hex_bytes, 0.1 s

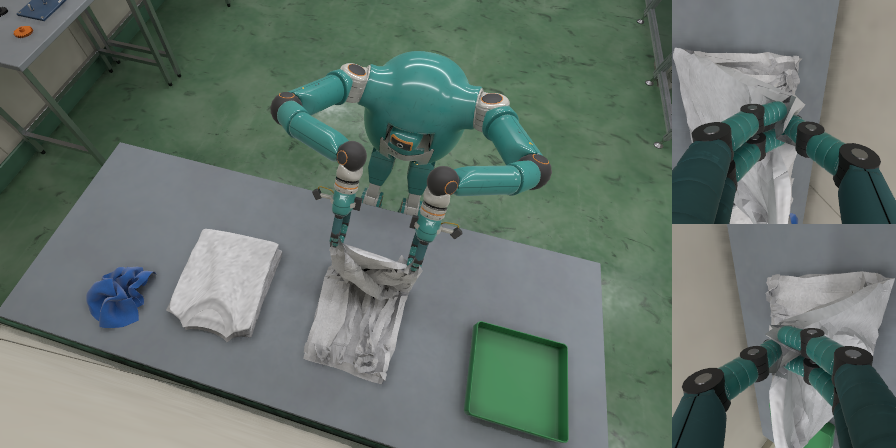R 9 908 437, -15 82 -55, 23 57 79, 0, tips 0 -10 146, 12 3 147, -12 5 147. L 212 909 368, -17 82 -54, -23 -57 -79, 0, tips 0 7 146, 12 -6 148, -12 -4 147. Base. Camera 1218, 1 88 47, 100 -1 0

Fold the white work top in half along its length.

800800800800800800FFF800800800800800800800800800800800800800800800FFF800800800800800800800800800805800800
